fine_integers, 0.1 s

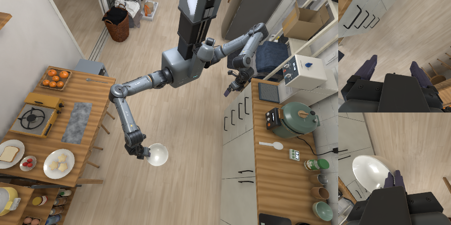R 458 -549 249, 21 30 -93, -54 -76 -36, 8. L 370 169 386, 0 0 -100, 0 -100 0, 94. Base. Camera 644 -580 1342, -32 26 -91, 49 87 7
45769,-54857,24873,-26524,8382,-1581,808,37025,16947,38588,31393,-1,17,9400,0,0,0

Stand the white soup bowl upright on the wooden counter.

45725,-54831,24935,-26457,8361,-1629,9,36993,16971,38597,31411,-3,3,9400,3958,1309,1291
